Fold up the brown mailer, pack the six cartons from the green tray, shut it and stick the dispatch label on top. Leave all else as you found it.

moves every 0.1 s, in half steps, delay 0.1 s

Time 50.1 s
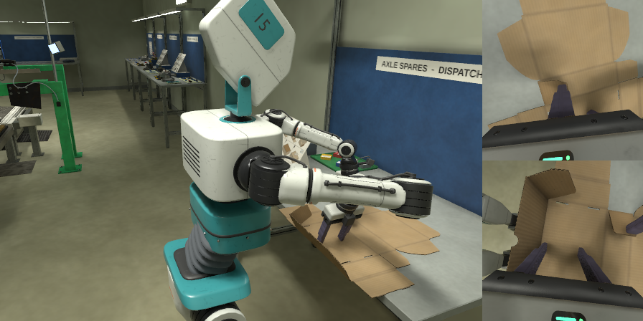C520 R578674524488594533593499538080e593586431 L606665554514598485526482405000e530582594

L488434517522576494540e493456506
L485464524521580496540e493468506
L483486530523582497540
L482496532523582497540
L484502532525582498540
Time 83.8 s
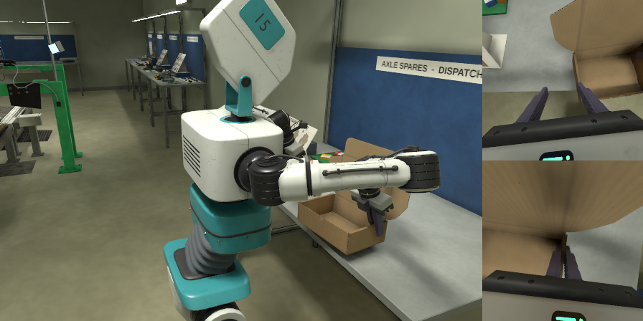C520 R614657511534593517548499412009e593569429 L556633567536591520549499413076e494573620

hold
hold
R500500500
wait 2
R498498499
R496498498
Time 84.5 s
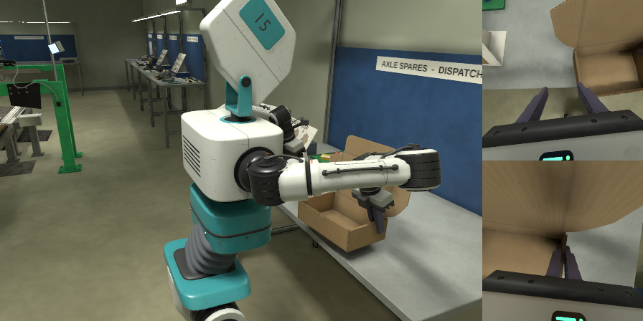C520 R614655511534593517548499412009e593568428 L555631567533592518549500413076e494572620

hold
hold
hold
R500496500 L500496500
R500482500e500482500 L500482500e500478500
R500466500e500464500 L500466500e500462500
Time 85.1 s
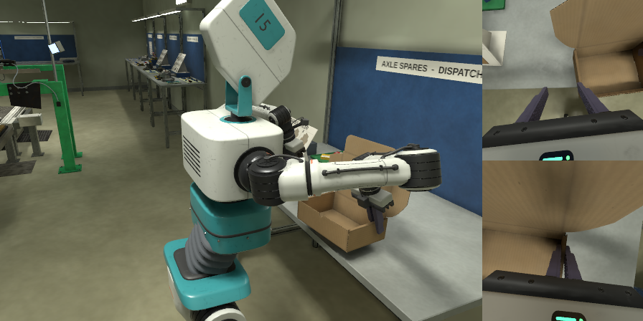C520 R613655511534593517548499412009e593568428 L555631567533593518549500413076e494572620

R500458500e500458500 L501460498e500456500
R498462499e500462500 L500464500e500460500
R498470499e500470500 L500470500e500470500
R500486500
hold
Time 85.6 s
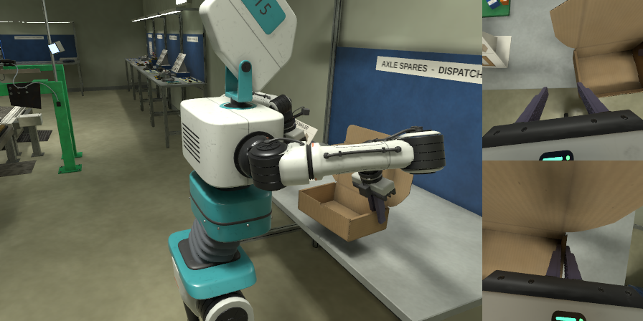C520 R613645511534593517548499412009e593558428 L555622567533592518549500413076e494561620

hold
hold
hold
hold
B500500497
B501500491
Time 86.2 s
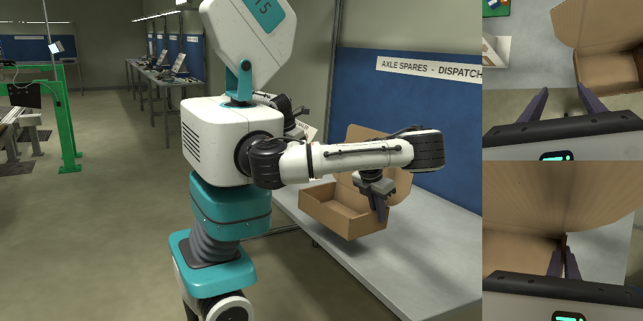C520 R613645511534593517548499412009e593558428 L555621566533592518549500413076e494561620

B502500484
B503500478
B503500472
B504500465
R499500497502502501500 L501500498 B505500459
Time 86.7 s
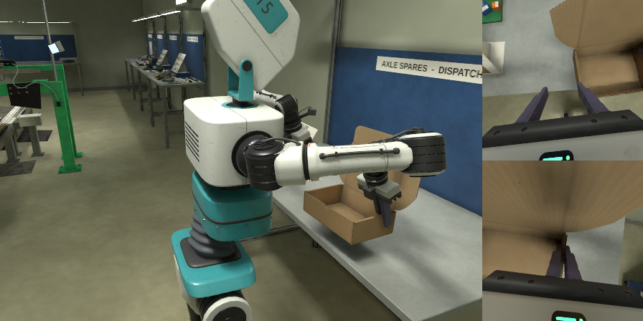C520 R616645502535593515542499409009e589557421 L561621562535592516543500410076e504561619

B505500454
B506499449
L500498500 B507499444
B507500440
B507500435
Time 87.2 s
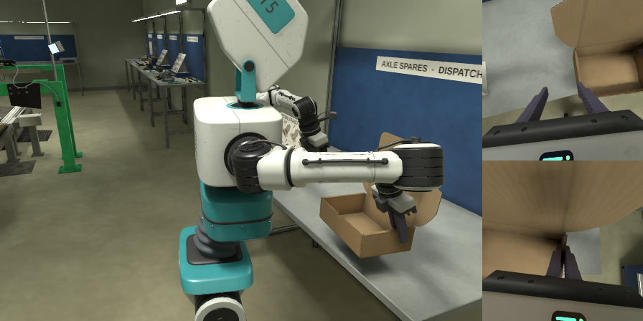C520 R619645480537593509526499403009e578558402 L575621548537592510528500404076e531561613

B508500431
L500500498 B508499428
B509499425
B509499422
B509500420
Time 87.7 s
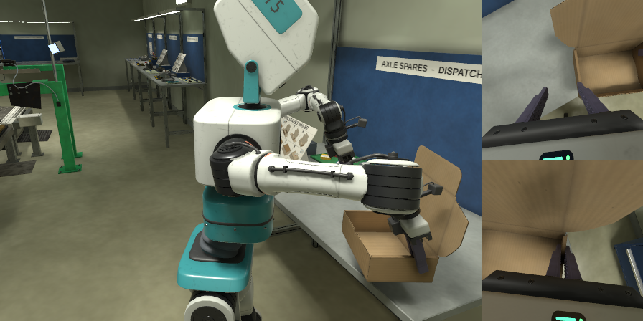C520 R616645442538593498497499400009e557558381 L594621520538593499499500400076e568561596

B509499419
B510499418
R499500498 B510499417
B510500417
B509500417
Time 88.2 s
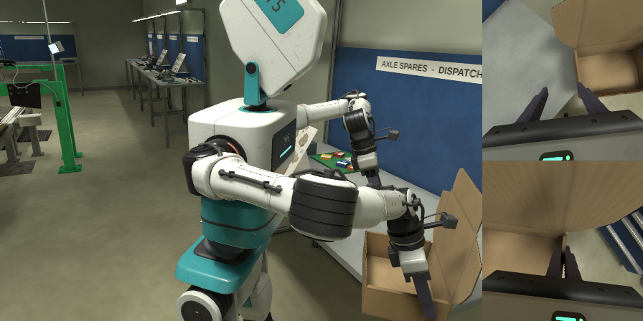C520 R601645403535593486466499406009e525558363 L604621484536593487468500405076e603561565

B509499418
B509499420
B510499422
B509499424
B508500427
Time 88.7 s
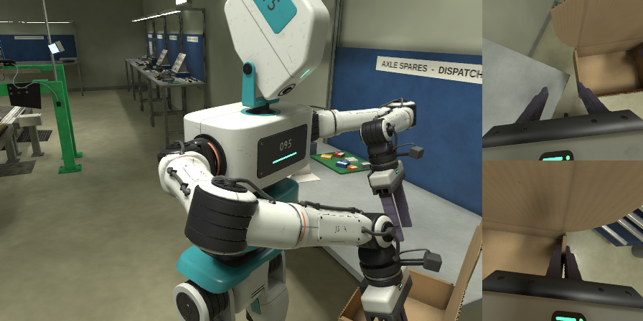C520 R574645371529593476438499421009e490558357 L602621447530593477440500420076e626561524

B508500430
B508500434
B507499438
B507499443
B506500448
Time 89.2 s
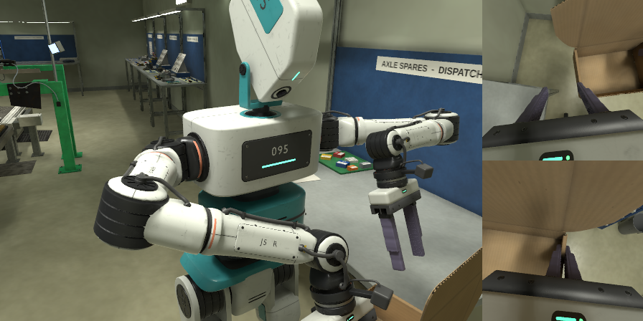C520 R545645352522593469420499440009e460558360 L592621418523593470421500439076e636561486

R502498501 B505500453
L501500503 B505500458
B504500464
B504500470
R502500501 L502500501 B503500476
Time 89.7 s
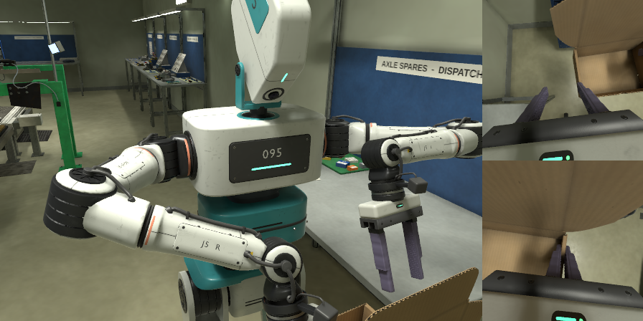C520 R525645344517593466411499454009e442558367 L582621402518593467412500452076e636561460

B502500483
R504500501 L502500501 B501500489
hold
B497500499
B492500501
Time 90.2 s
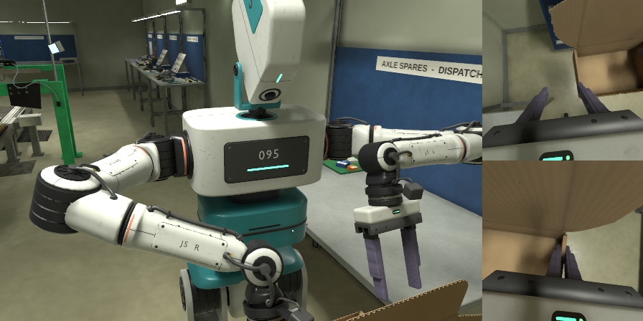C520 R517645342514593465408499461009e436558370 L577621396515592465409500459076e635561452

B485500501
B478500501
B472500500
B467500500
B461500501
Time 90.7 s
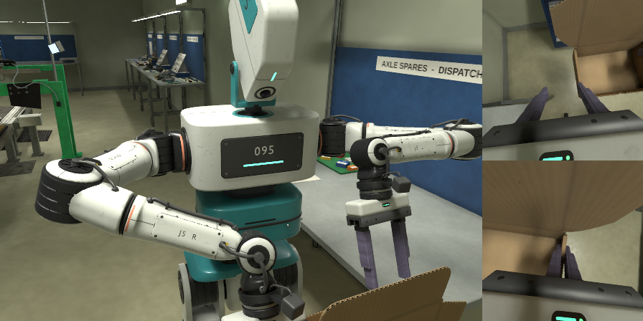C520 R514645351514593465408499460009e433558378 L575621405515593465409500458076e632561461

B456500502
B451500501
B446500501
B442500501
B439500502
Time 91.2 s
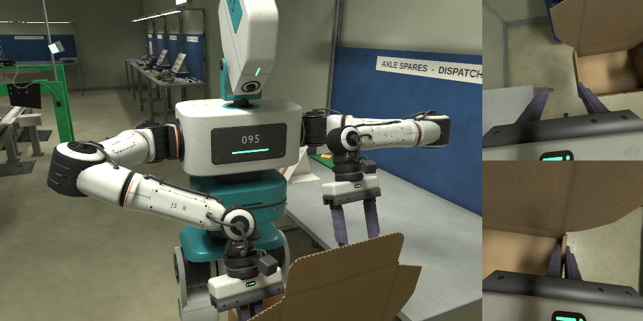C520 R508645372514593465408499460009e426558402 L568621426516593465409500458076e625561486

R499498502 B436500502
B433499502
B431499502
B430500502
B429500502
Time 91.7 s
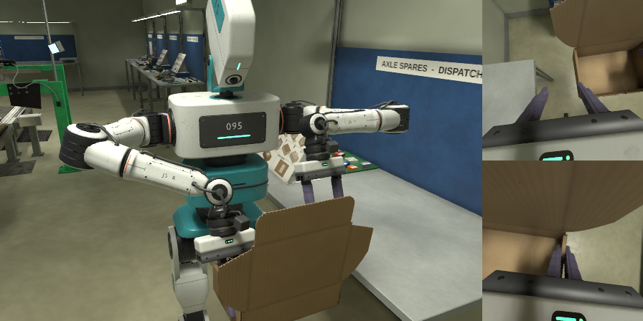C520 R496645410515593465409499459009e415558436 L556621464516592465410500457076e613561521

B428500502
B429500502
B430500501
B431500501
B433500502
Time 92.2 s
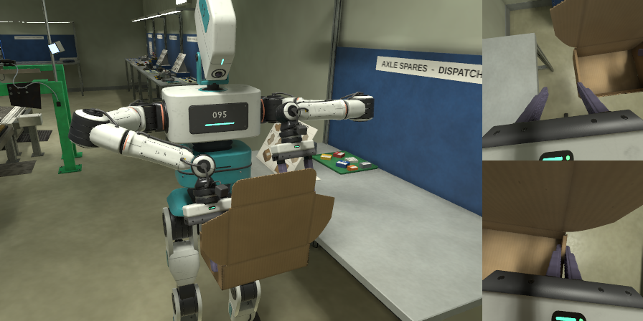C520 R484645447515593465409499459009e403558473 L543621502516592465410500457076e600561559

B436500502
B439500502
B443500502
B447500501
B451500501
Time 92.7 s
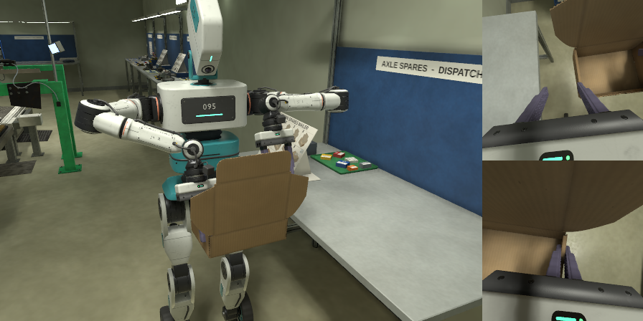C520 R473645480515593465409499458009e392558505 L532621536516592466410500456076e589561593

B456500501
B462500501
B467500501
B473500501
B479500501
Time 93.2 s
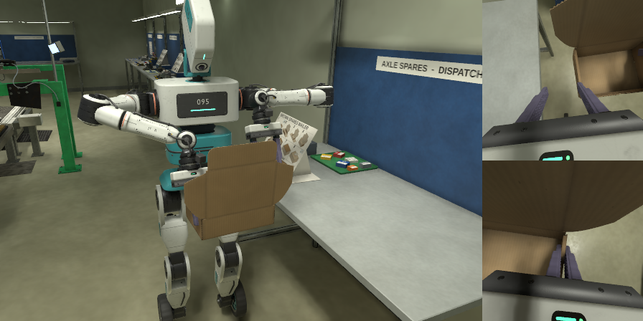C520 R466645501515593465409499458009e384558527 L525621556517592466410500456076e581561616

B485500500
B492500500
hold
hold
hold
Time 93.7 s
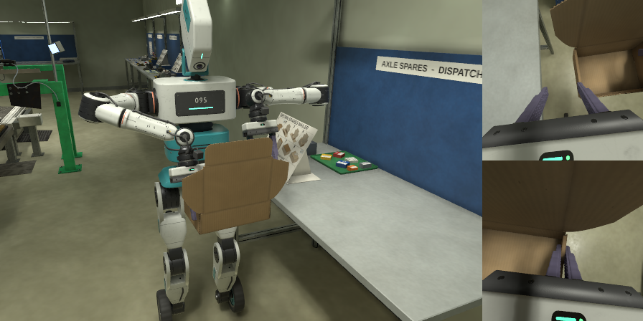C520 R464645509515593465409499457009e382558534 L522621565517592466410500456076e579561622

hold
hold
hold
hold
B501500504
B503500512
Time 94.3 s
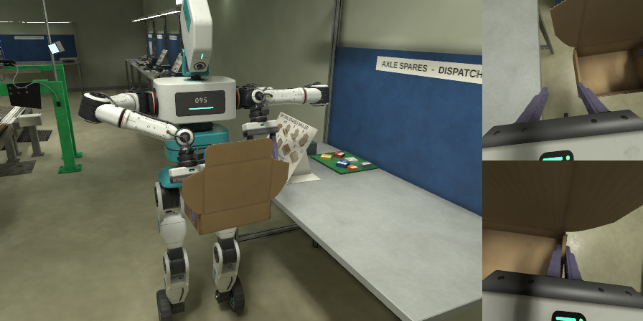C520 R464645509515593465409499458009e382558534 L522621564517592466410500456076e579561622

B506500522
B508500533
R503500499 L502500501 B510500542
B512501550
L502500501 B514501557
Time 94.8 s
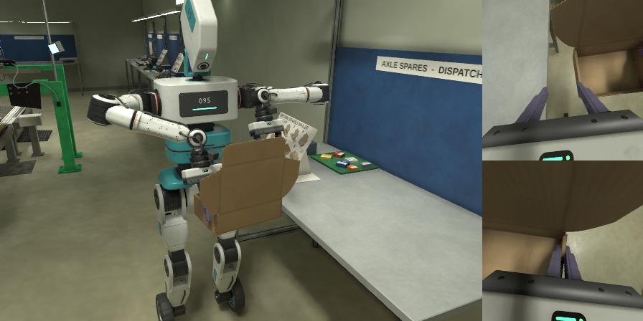C520 R478645508519593467414499449009e394558525 L531621569520592468415500447076e581561632

R502500501 B516501564
B517501570
B518501574
R502498501 B518501576
B519502578
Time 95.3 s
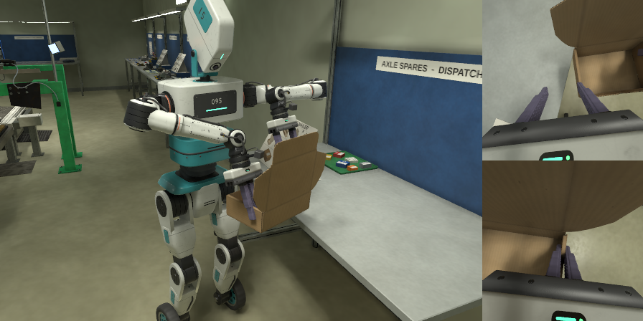C520 R511645511525593472428499431009e430558508 L549621583527592473429500430076e583561659

B519502578
B519501577
B518501574
L498500501 B517501570
B516501565
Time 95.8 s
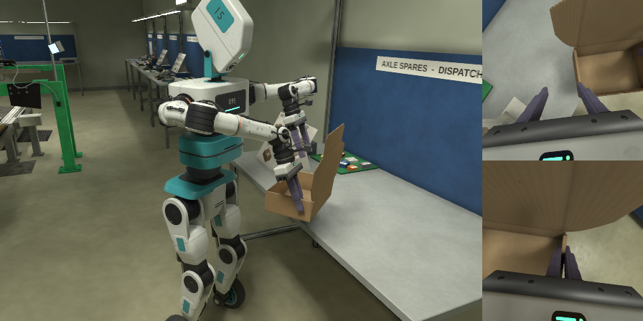C520 R555645529533593482454499411009e475558500 L568621609534592483456499410076e577561690

B514501560
B512501552
B510500544
R497500499 L499500498 B509500535
R497500499 B506500525
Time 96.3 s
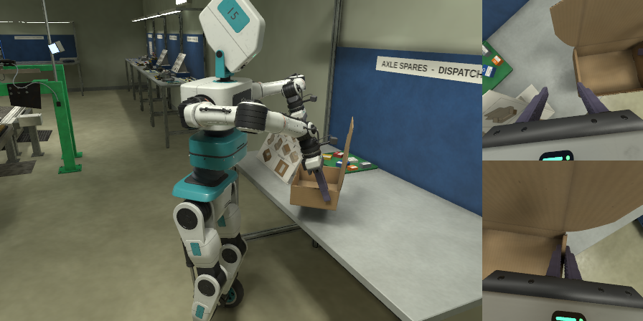C520 R580645549536593489474499403009e509558503 L575621630537592490476499403076e567561710

B504500515
R497498499 L499498498
L499498498
hold
hold
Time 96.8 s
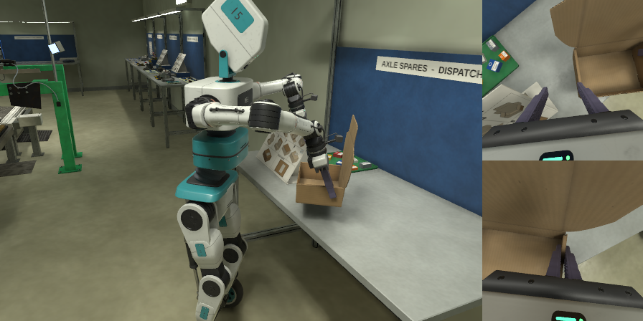C520 R585645554537593491479499402009e516558504 L577621634537592492481499402076e565561714

hold
hold
R502500499
R518502503
R537506505502504499500
R558510505502506499500
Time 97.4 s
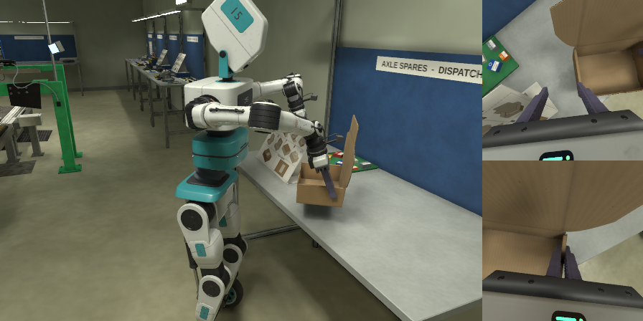C520 R587645554537593491479499402009e517558505 L577621634537592492481500402076e565561714

R569514506500506500500 L504502501500500500509
R569520506500506500500 L529508506500504500500
R563526506501504497500 L560516511500508500500
R541536504501502497500e521524527 L591526518500510500500
R515546502e511518515 L611530522500514500500
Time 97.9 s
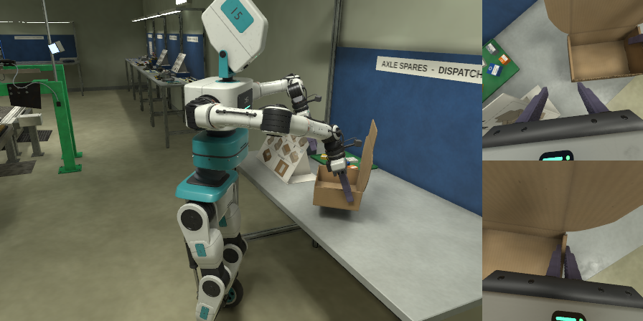C520 R602649555535593489474499404009e526564515 L581622635537592492479500402076e563563717

R502550499 L619532526500516500500
R499548498 L619532532500514500500
R498538501 L607530555500516500500
R501526502 L587526580499516498500
R501518502 L560520605499516498500e456504553
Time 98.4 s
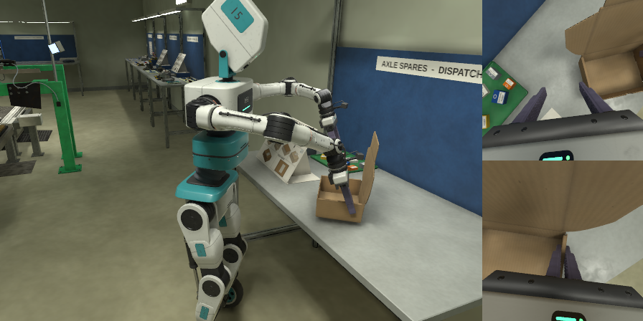C520 R606663555536593489473499404009e528570518 L614632645534593487465500406085e560568722

R500512500500500500525 L539514620499516498500e446500556
L530512623499514498500e445502553
L526514624502514499500
L528514623502514499500
R498496501500500500512 L528514623500516500500
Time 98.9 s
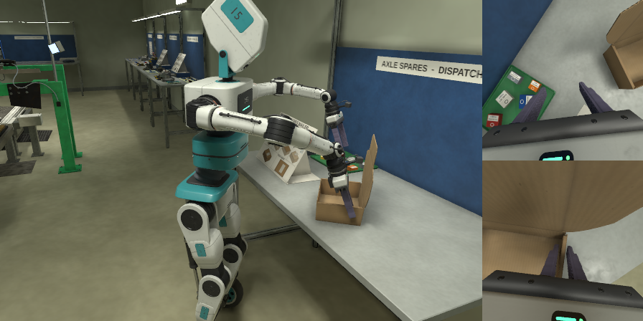C520 R606665556536593489473499404032e529572519 L626636677532593482451500413085e546569736

R490478503 L526514626500516500500
R482456503 L523514623502514499500
R471436503 L519508603502512499500
R461422497500500500500e475448468 L515506575502508499500
R452422486499500498500e464444459 L507504537502504499500
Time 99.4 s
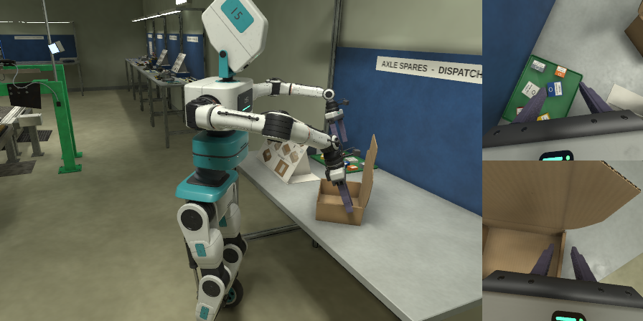C520 R602656556536593489473499404044e526567515 L633640710529593477440499420085e541571739

R443432472501500496500e451452448 L503500510
R448450466508500498500
R458464465516500499500
R469474468526498502500
R476480470532496503500
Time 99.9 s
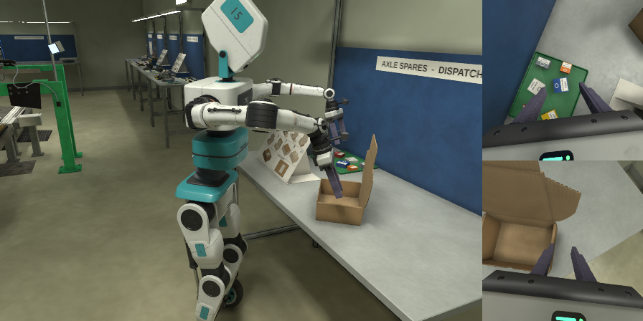C520 R589640549540592495473506404044e512557501 L634640715528593477438500421085e541571739

R478484471534496502500
R478482471534498502500
R480482469534498502500
R482482468534498502500
R485484473528498502500
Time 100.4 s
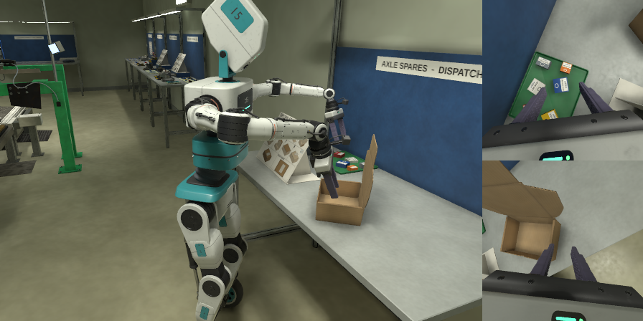C520 R583634541538589525476535410044e492562488 L634640715529593477438500421085e541571739

R490486480519498500500
R495492491511498501500
hold
hold
hold
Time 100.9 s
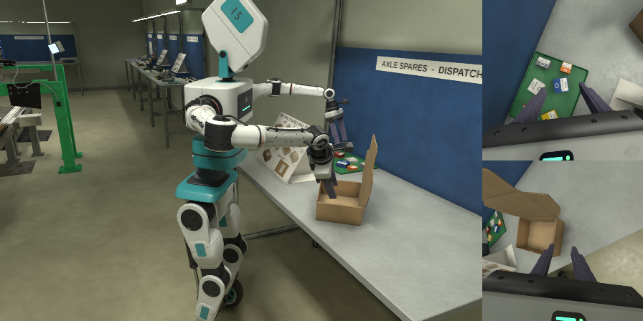C520 R580631537537584540477550416044e485566485 L634640715529593478438500421085e541571739

L501522504500500500496
L503544510
L505566511
L509576510500500500496e517512486
L515578500
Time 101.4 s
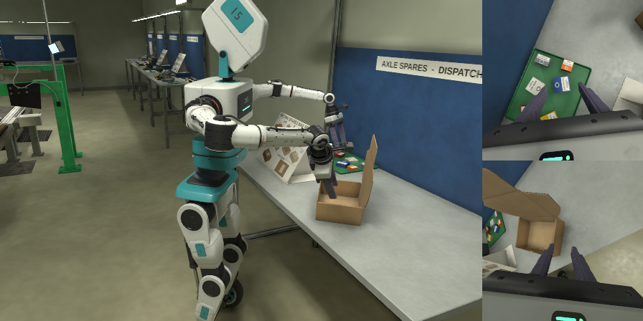C520 R580632537536584540477549416044e485566485 L634647716528593477438500421081e542573738

R500502500 L520570490
L519562486
L516552491
L511540495
L505528496502500499496
